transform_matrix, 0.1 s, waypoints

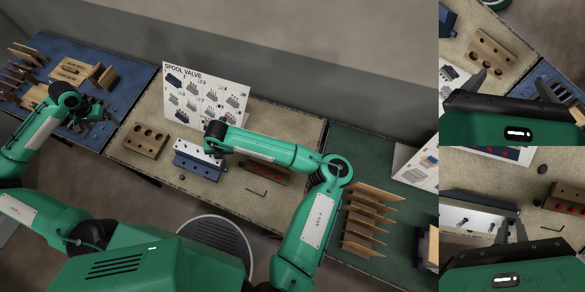R 481 29 136, 0 0 -100, 29 -96 0, 18. L 432 519 231, 0 0 -100, -37 93 0, 110. Base. Camera 209 -113 942, 36 18 -92, 31 -95 -7
right matrix: 0.956 0.294 -0.001 0.481 0.294 -0.956 0.000 0.029 -0.001 0.000 -1.000 0.136; gripper: 0.018
left matrix: -0.928 -0.372 -0.002 0.432 -0.372 0.928 -0.002 0.519 0.002 -0.001 -1.000 0.231; gripper: 0.110
base: 0.000 0.000 0.000

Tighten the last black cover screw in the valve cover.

right matrix: 0.952 0.305 -0.001 0.482 0.305 -0.952 -0.001 0.030 -0.001 0.001 -1.000 0.136; gripper: 0.000
left matrix: -0.929 -0.369 -0.001 0.433 -0.369 0.929 -0.006 0.518 0.003 -0.005 -1.000 0.231
